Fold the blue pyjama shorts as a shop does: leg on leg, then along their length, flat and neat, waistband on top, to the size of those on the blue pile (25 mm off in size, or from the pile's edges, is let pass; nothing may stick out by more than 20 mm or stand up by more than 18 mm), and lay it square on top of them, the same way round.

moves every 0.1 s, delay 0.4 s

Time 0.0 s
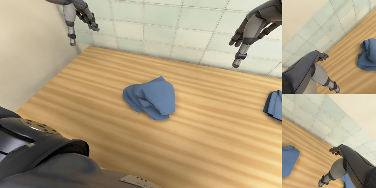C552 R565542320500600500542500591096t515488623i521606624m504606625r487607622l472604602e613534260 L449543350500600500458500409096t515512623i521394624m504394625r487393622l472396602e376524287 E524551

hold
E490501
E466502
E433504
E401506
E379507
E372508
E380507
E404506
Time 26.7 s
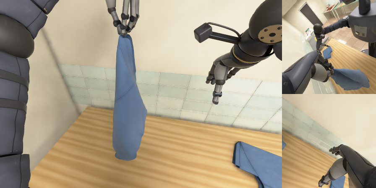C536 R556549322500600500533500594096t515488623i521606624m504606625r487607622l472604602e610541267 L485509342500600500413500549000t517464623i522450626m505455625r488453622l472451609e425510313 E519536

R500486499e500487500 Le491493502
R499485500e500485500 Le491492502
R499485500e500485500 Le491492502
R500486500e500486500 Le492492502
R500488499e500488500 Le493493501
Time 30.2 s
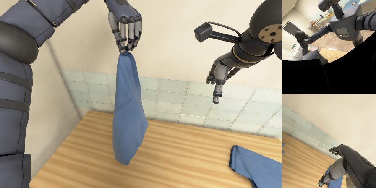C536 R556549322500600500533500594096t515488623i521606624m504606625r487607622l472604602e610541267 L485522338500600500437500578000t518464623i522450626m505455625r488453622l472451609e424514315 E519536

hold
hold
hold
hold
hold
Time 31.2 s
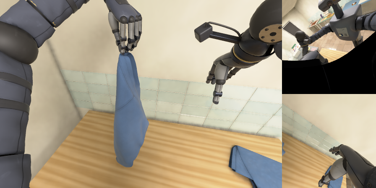C536 R556549322500600500533500594096t515488623i521606624m504606625r487607622l472604602e610541267 L485522338500600500437500578000t518464623i522450626m505455625r488453622l472451609e424514315 E519536

hold
hold
hold
hold
hold
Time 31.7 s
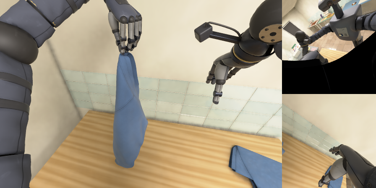C536 R556549322500600500533500594096t515488623i521606624m504606625r487607622l472604602e610541267 L485522338500600500437500578000t518464623i522450626m505455625r488453622l472451609e424514315 E519536

hold
hold
hold
hold
hold
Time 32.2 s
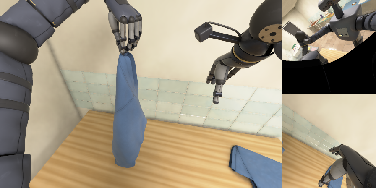C536 R556549322500600500533500594096t515488623i521606624m504606625r487607622l472604602e610541267 L485522338500600500437500578000t518464623i522450626m505455625r488453622l472451609e424514315 E519536

hold
hold
hold
hold
hold
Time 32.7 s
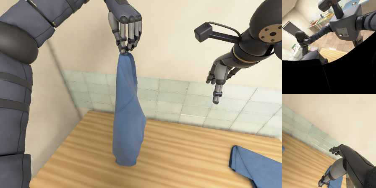C536 R556549322500600500533500594096t515488623i521606624m504606625r487607622l472604602e610541267 L485522338500600500437500578000t518464623i522450626m505455625r488453622l472451609e424514315 E519536

hold
hold
hold
hold
hold
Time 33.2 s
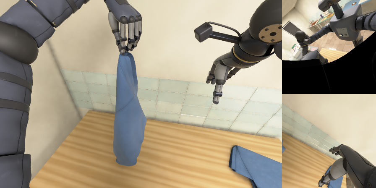C536 R556549322500600500533500594096t515488623i521606624m504606625r487607622l472604602e610541267 L485522338500600500437500578000t518464623i522450626m505455625r488453622l472451609e424514315 E519536

hold
hold
hold
hold
hold
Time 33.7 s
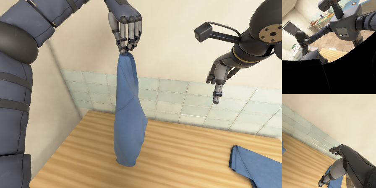C536 R556549322500600500533500594096t515488623i521606624m504606625r487607622l472604602e610541267 L485522338500600500437500578000t518464623i522450626m505455625r488453622l472451609e424514315 E519536

hold
hold
hold
hold
hold
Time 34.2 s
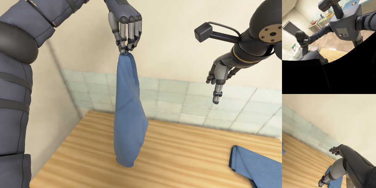C536 R556549322500600500533500594096t515488623i521606624m504606625r487607622l472604602e610541267 L485522338500600500437500578000t518464623i522450626m505455625r488453622l472451609e424514315 E519536

hold
hold
hold
hold
hold
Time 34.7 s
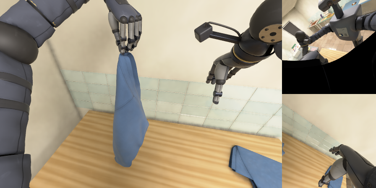C536 R556549322500600500533500594096t515488623i521606624m504606625r487607622l472604602e610541267 L485522338500600500437500578000t518464623i522450626m505455625r488453622l472451609e424514315 E519536

hold
hold
hold
hold
hold
